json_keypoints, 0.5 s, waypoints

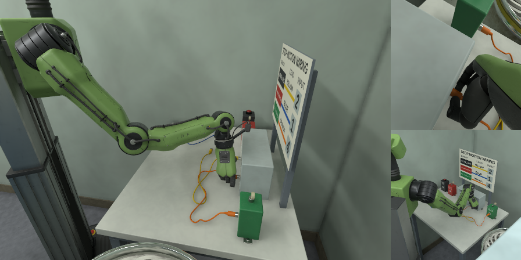R 570 -363 899, 34 25 -91, -46 -79 -39, 2, tips 18 34 106, 19 57 108, 7 45 63, -10 44 56. Base. Camera 237 -893 1406, 30 84 -45, 94 -35 -2
{"arm": {"points": [529.1, -392.9, 1007.3, 575.4, -354.3, 903.0, 565.1, -372.0, 894.2], "thumb": [18.4, 33.8, 106.2], "index": [18.9, 56.7, 107.9], "middle": [6.6, 45.4, 63.1], "ring": [-9.9, 43.5, 55.8]}, "base": [0.0, 0.0, 0.000]}

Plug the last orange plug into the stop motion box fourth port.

{"arm": {"points": [528.1, -392.4, 1007.9, 576.6, -350.5, 905.3, 562.2, -375.2, 893.1], "thumb": [18.5, 27.2, 105.7], "index": [18.4, 62.9, 107.5], "middle": [6.6, 45.4, 64.1], "ring": [-9.9, 43.6, 55.9]}}
